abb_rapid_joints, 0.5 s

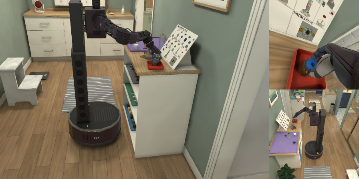R joints 69 70 -82 118 41 -81 89, 474 -315 916, 0 0 -100, 81 -58 0, 31, tips 13 17 104, 19 60 105, 4 62 105, -8 34 53, -18 33 48. Torso joints 662. Base. Camera -31 -1793 1463, 20 86 -46, 98 -21 5
MoveAbsJ [69.4,70.0,-81.8,118.3,41.3,-81.4,89.3], vmax, fine, tool0;
g_MoveTo 31.5;
Set_thumb [13.4,17.3,104.1];
Set_index [19.3,60.5,105.0];
Set_middle [4.3,62.2,104.8];
Set_ring [-8.2,33.9,53.2];
Set_little [-18.0,33.0,48.4];
Set_torso [661.8];
Set_base [0.0,0.0,0.0];

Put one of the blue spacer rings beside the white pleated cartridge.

MoveAbsJ [92.7,67.9,-105.5,124.4,46.1,-82.7,99.0], vmax, fine, tool0;
g_MoveTo 17.3;
Set_thumb [13.1,35.4,99.3];
Set_index [19.2,50.7,103.1];
Set_middle [5.4,49.9,101.9];
Set_ring [-8.2,33.9,49.6];
Set_little [-17.5,33.3,45.4];
Set_base [-0.1,0.1,0.0];
